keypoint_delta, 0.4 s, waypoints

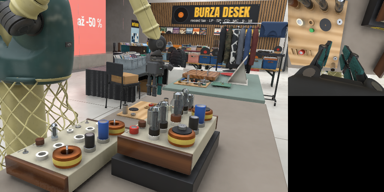R 62 256 1098, -1 100 -1, -56 -1 -83, 35. Base. Camera 409, 1 25 97, 100 -4 0

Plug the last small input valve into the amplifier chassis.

R597512613498499504507500498 B500500500
